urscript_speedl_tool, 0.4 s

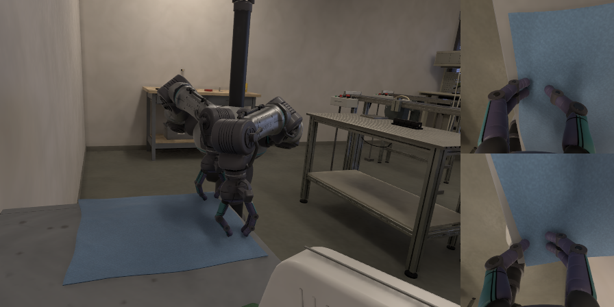R -28 283 718, -3 100 -3, -94 -4 -33, 18, tips 0 -15 95, 8 15 96, -8 15 96. L 31 281 548, 9 99 -6, -97 8 -23, 17, tips 0 14 96, 8 -14 97, -8 -14 97. Camera 1193, 2 24 97, 100 -6 0

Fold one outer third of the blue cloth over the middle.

speedl(in_tool([-0.001, 0.015, -0.003, 0.12, -0.05, 0.00]), a=5) # right
rq_move(226) # right
set_thumb([0.000, 0.007, 0.000]) # right
set_index([0.000, -0.012, 0.000]) # right
set_middle([0.000, -0.012, -0.001]) # right
speedl(in_tool([-0.002, 0.012, -0.005, -0.12, 0.02, -0.01]), a=5) # left
rq_move(241) # left
set_thumb([0.000, -0.010, -0.001]) # left
set_index([0.000, 0.014, 0.000]) # left
set_middle([0.000, 0.014, 0.000]) # left
